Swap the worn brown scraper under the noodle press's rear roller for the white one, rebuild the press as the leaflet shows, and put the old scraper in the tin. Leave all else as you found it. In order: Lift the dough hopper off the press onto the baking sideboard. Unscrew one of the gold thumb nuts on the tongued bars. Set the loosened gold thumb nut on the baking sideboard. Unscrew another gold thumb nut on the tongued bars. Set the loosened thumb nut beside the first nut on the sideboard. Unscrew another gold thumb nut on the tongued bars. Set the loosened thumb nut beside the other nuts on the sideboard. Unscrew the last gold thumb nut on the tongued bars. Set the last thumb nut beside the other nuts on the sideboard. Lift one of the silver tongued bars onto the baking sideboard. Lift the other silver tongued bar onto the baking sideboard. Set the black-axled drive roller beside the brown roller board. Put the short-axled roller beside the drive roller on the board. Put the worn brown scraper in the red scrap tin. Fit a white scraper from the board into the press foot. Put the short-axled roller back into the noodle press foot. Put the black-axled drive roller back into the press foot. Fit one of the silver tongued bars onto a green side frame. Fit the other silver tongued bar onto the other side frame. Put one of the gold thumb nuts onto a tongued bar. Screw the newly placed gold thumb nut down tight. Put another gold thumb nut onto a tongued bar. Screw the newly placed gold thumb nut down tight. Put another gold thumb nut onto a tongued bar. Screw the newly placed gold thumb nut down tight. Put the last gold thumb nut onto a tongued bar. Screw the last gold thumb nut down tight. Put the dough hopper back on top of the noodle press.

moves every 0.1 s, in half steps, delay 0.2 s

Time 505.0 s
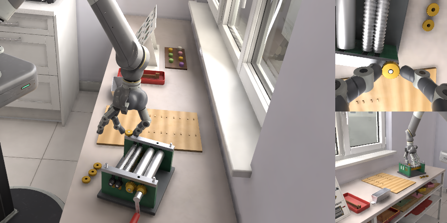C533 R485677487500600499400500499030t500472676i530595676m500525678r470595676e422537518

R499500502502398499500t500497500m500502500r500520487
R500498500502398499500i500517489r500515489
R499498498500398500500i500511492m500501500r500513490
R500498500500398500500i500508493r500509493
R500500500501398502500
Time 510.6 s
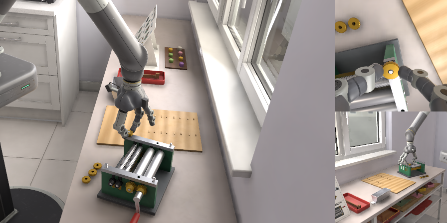C533 R485677488499600500578501563022t500476675i530599675m500521677r470597676e425530475

R502498499500606500500
R500498500500606500500
R500498500499606498500
R500498500498606499500
R500498500500606500500
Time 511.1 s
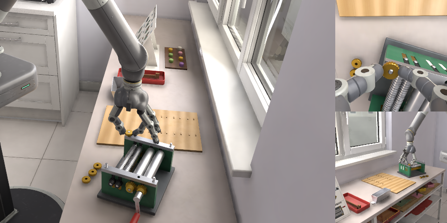C533 R485677488500600501597500474022t500476676i530599675m500521677r470597676e424530484

R500498500500606500500
R500498500500606500500
R500498500500606500500
R500498500500606500500
R500498500498590501500
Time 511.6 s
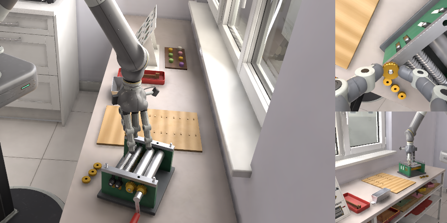C533 R485677488500600501527501404022t500476676i530599675m500521677r470597676e424530495

R500498500498560501500
R500498500500540500500
R500498500500534500500
R500498500500534500500
R500498500499534498500
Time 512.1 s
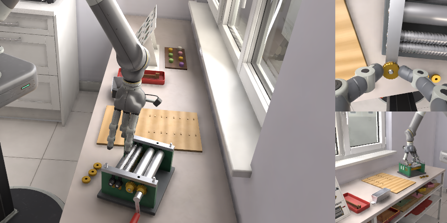C533 R486677488500600500465500406022t500476675i530599675m500521678r470597676e423532501

R500498500499534498500
R500498500500534500500
R500498500500534500500
R500498500500534500500
R500500500500536500500
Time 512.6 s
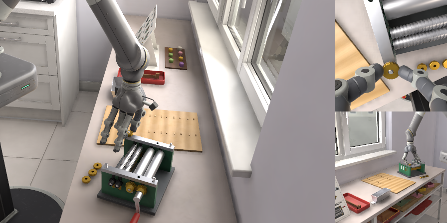C533 R486677488501600500436500423022t500476675i530599675m500521678r470597676e423532505

R500500500500536500500
R500498500500534500500
R500500500500534500500
R500500500500534500500
R500498500500534500500
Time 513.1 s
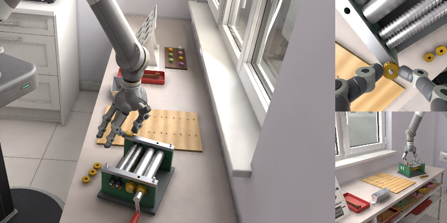C533 R486677487501600500414500449022t500476675i530599675m500521678r470597676e423534510

R500500500500534500500
R500500500500536500500
R500500500498536501500
R499500498498536501500
R501500496500536500500
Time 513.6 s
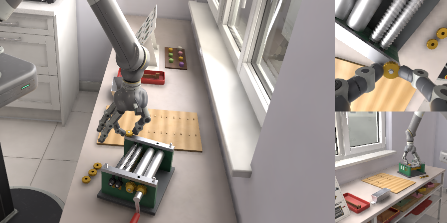C533 R485677488500600499403500478022t500476676i530599675m500521678r470597676e422535514

R499500498500500500500
hold
hold
hold
hold
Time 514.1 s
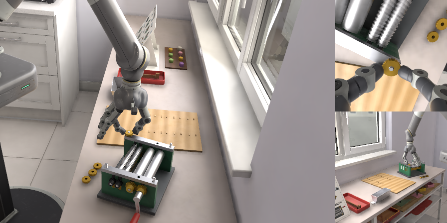C533 R485677489500600500401500484021t500476676i530599675m500521678r470597676e422536515

R499500498500500500500
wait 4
R500500500500500500500
hold
hold
hold
Rt500511496i500499500m500483494
Rt500503499i500499500m500496499
Rt500499500i500501500m500501500
Rt500497500i500501500m500502500
Rt500496500m500503500
Rt500495500i500503498m500505500r500503498
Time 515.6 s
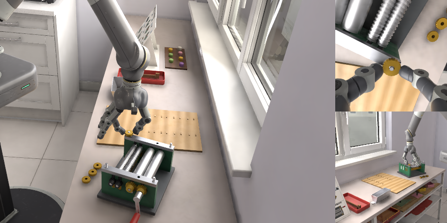C533 R485677489500600500401500485026t500474676i530599675m500523678r470597676e422536516

Rt500495500i500513492m500505500r500515491
Rt500497500i500519487r500517490
Ri500519487r500518488
Ri500514490r500514489
R499500498500486500500i500508494r500510492
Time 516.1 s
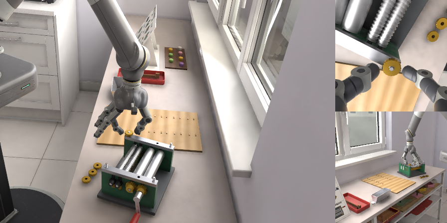C533 R485677489500600500401500485036t500469676i530616664m500528678r470613666e422536516

R499500496500444500500i500503497r500507494
R500500494500416500500i500502498
R502498491500430500500
R499498490500444500500
R498500494500428500500
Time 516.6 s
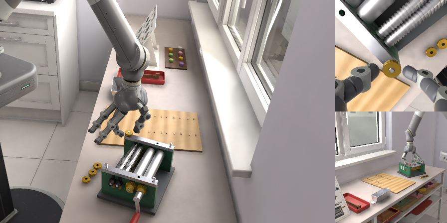C533 R486677488500600499423500436036t500469676i530624658m500529678r470624657e423534509

R499500498502406499500
R500500500502396499500
R500498500500408500500
R500498500500450500500
R500500500500486500500
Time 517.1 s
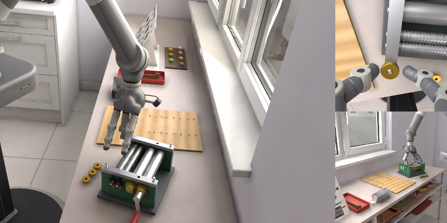C533 R485677488500600500491500400036t500469676i530624657m500529678r470624657e423531499

hold
hold
Rt500505500m500495500
hold
Rt500505500m500495500
Rt500505500m500495500
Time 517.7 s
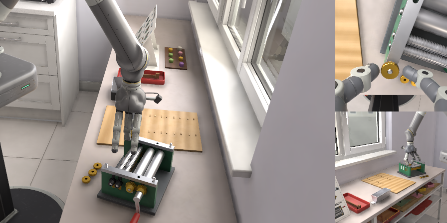C533 R485677488500600500497500400030t500472676i530624657m500525678r470624657e423531498

Rt500499500m500495500
Rt500499500m500495500
Rt500505499m500494498r500500501
Rt500513496i500494505m500486494r500495505
Rt500519494i500493506m500477490r500493506
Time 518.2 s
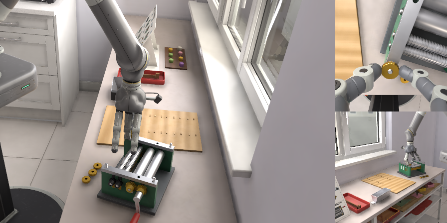C533 R485677488500600500497500400025t500472676i530624657m500521679r470624657e423531498

Rt500519493i500493506m500476489r500491508
Ri500492506m500475489r500491507
R499498498500504500500i500492506r500492506
R499498498500512500500i500492506r500492506
R500498500500520500500i500492505r500493505
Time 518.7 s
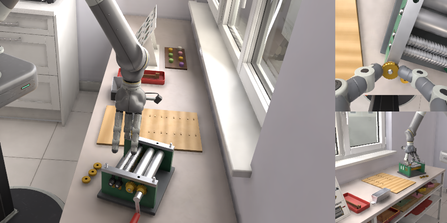C533 R485677488500600500497500400022t500475676i530615665m500520678r470615666e423531498

R500498500500522500500i500492505
R499498498500522500500r500499501
R499498498500522500500i500494503
R499498498500522500500
R499498498500522500500i500496502
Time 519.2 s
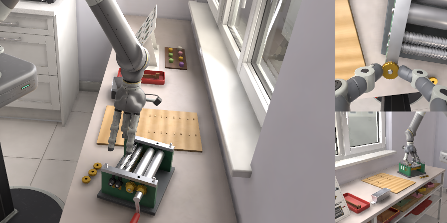C533 R485677488500600500478500402022t500475676i530604672m500520678r470607671e423531501

R500498500500522500500i500496502
R499498498500522500500
R499498498500524500500
R498498499500524500500i500497501
R498498499499522498500
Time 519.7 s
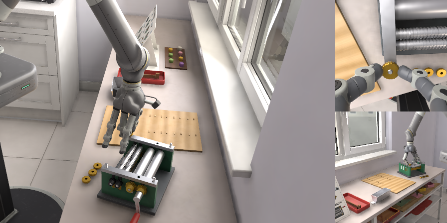C533 R486677488500600500455500411022t500475676i530598675m500520678r470607671e423532503

R498498499500522500500
R498498501500522500500
R499500498500522500500
R498498499500522500500
R498498501500522500500
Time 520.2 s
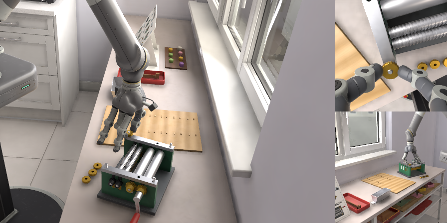C533 R485677488501600500437500422022t500475676i530595676m500520678r470606671e423533506

R498500501500520500500
hold
hold
R498498499500510500500
R498498499500520500500
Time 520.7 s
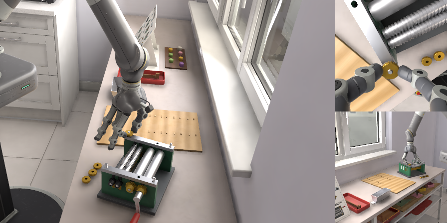C533 R485677488500600500427500432022t500475676i530595676m500520678r470606671e423533507

R498500499500522500500
R498500501500522500500
R498498501500522500500
R498498501500524500500
R498500501500524500500
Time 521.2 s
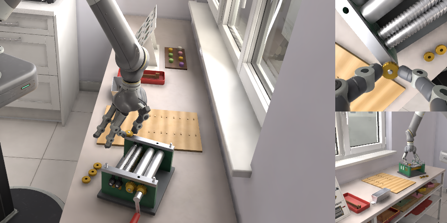C533 R485677487500600500416500446022t500475676i530595676m500520678r470606671e423534510

R498500499500520500500
R498498499500512500500
hold
hold
R500500500t500514495m500481493r500501499
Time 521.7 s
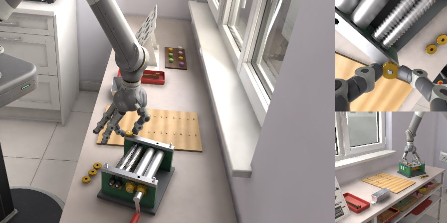C533 R485677487500600500408500461022t500475676i530595676m500520678r470606671e423534512

R502500499t500505499m500493498
Rt500499500m500501500r500501500
R502500499500494500500t500498500m500502500
R499500498500464500500t500496500m500502500
R499500498500432500500t500496500m500503500
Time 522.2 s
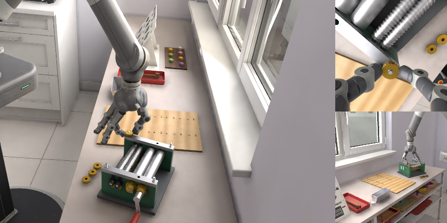C533 R486677487500600500409500459026t500474676i530595676m500523678r470605672e423535512

R499500498500418500500t500494500i500514492m500506500r500509494
R500498500500414500500t500496500i500520489r500513490
R500498500500414500500t500498500i500520488
R500500500500416500500i500516488
R500500500502416499500t500501500i500511491r500506495
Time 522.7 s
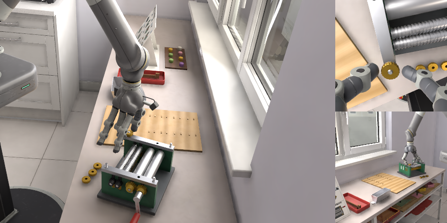C533 R485677488500600500462500407037t500468676i530613667m500529678r470615665e423532503

R500500500502422499500r500505496
R500500500500452500500
Ri500502498r500505496
R500498500r500505496
Rr500505496
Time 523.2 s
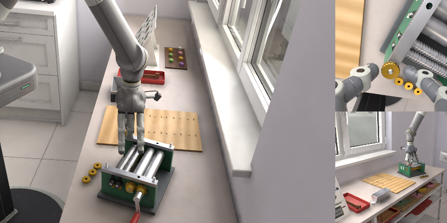C533 R485677488501600500516500401037t500469676i530624657m500529678r470617663e423531496

Rr500505496
Rr500505496
Rt500506500m500495500
hold
Rm500495500
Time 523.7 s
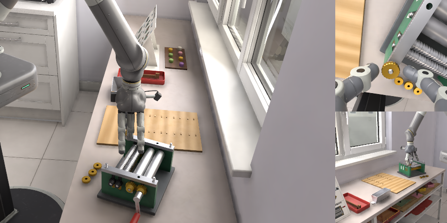C533 R485677488501600500516500401035t500470676i530624657m500528678r470623658e423530496

Rt500506500m500495500
Rt500500499m500495500
Rt500502499m500498499
Rt500508497i500497503m500489496r500497503
Rt500515495i500495505m500480492r500493506
R500500500t500519493i500493506m500474489r500493506
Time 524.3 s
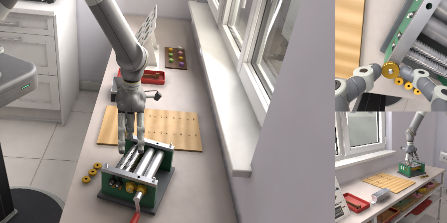C533 R485677488501600500515500401026t500474676i530624657m500523678r470624657e423530496

Ri500492506r500492506
Ri500492506r500492506
Ri500492506r500492506
Ri500492505r500492505
Ri500492505r500492505
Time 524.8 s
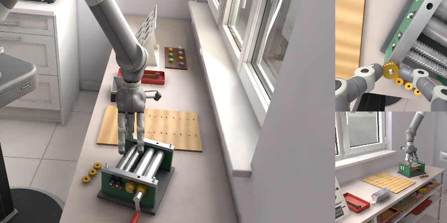C533 R485677488501600500516500401023t500475675i530613666m500522678r470613667e423531496

Ri500492505r500493504
R500498500500504500500i500492505r500492504
R500500500500514500500i500492505
R500500500500522500500i500494503r500494503
R500498500500524500500t500515495m500478492r500494503
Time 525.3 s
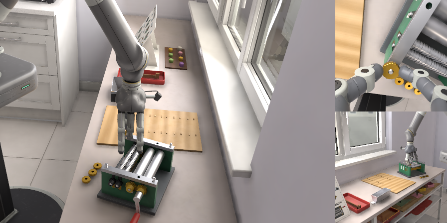C533 R485677488501600500511500401023t500476675i530601674m500522678r470601673e423531497

R499498498500522500500t500510497i500497501m500486495r500494503
R499500498500522500500t500508498i500497501m500489497
R500500500500524500500t500509497i500497501m500488496
R500500500500524500500t500511497m500485495
R499500498500522500500t500512496m500483494
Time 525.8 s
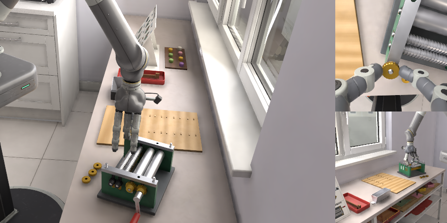C533 R485677488501600500489500401024t500475676i530595676m500522678r470594677e423531500

R499500498500522500500t500514495m500481492r500500499
R499500498500522500500t500516494m500478491
R500500500500522500500t500517494m500476490
R500500500500524500500t500518493m500475489r500501500
R500498500500524500500m500475490
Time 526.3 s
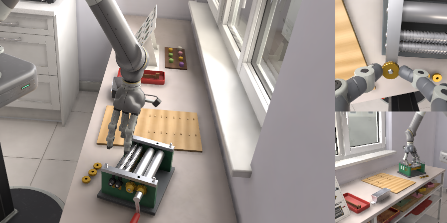C533 R485677488501600500466500406023t500475676i530594676m500522678r470594676e423532502

R500498500500522500500
R500498500500522500500
R499498498500524500500
R499500498500524500500
R499500498500524500500
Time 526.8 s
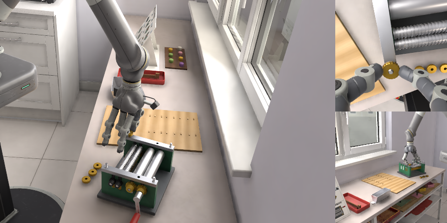C533 R486677488500600500448500415023t500475676i530594676m500522678r470595676e423532505

R499498498500524500500
R499500498500522500500
R499500498500522500500
R499500498500524500500
R499500498500524500500
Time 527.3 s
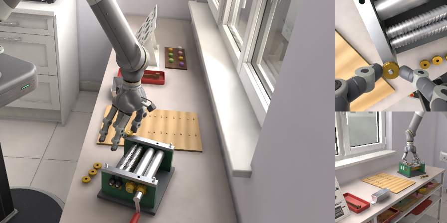C533 R486677488500600500429500429023t500475676i530594676m500522678r470594676e423533507

R499498498500522500500
R499500498500524500500
R499500498500524500500
R499498498500524500500
R499500498500518500500
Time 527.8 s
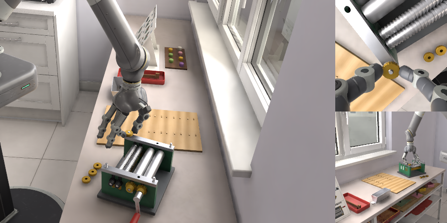C533 R486677488500600499416500446024t500475676i530594676m500522678r470594676e423534510

hold
R499498498500504500500
hold
hold
Rt500525490i500501499m500464482r500501500
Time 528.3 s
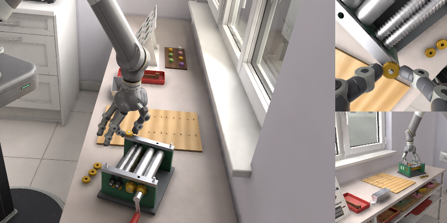C533 R486677488500600499413500451024t500475676i530594676m500522678r470595676e423534511

Rt500528488m500460479
R499500496499506498500i500501500m500459478
R499500496499510498500r500499500
R501498496500512500500
R501498496500514500500i500499500
R501498496500512500500
R500498494500512500500
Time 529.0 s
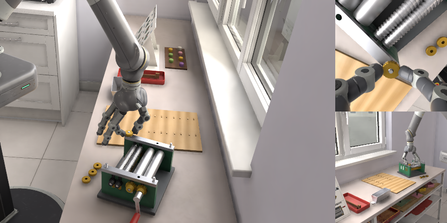C533 R485677488500600500410500457022t500476676i530595676m500521677r470594676e423535512

R500498494500512500500
R500498494499512498500
hold
hold
hold
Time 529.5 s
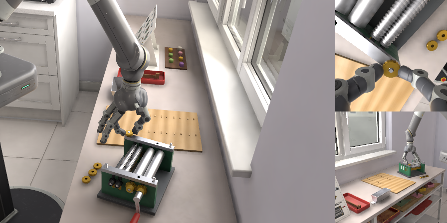C533 R485677488500600500406500467021t500476676i530594676m500520677r470594676e422535513

hold
hold
R499500498500500500500
Rm500461480
hold
hold
R500500500
hold
R499500498
hold
R500500500
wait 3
Rt500523490m500468485
Rt500509497m500487496
Rt500499500m500501500
Rt500498500m500502500
Rt500497500m500502500
Rt500496500m500503500
Rt500493500i500513493m500507500r500514493
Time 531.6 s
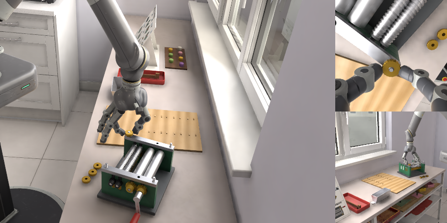C533 R485677489500600500406500467026t500474676i530594676m500523678r470594676e422535514

Ri500520489r500517491
Rt500496500r500517490
Ri500514491r500516489
Ri500512491r500514490
R501494496i500510492r500510492
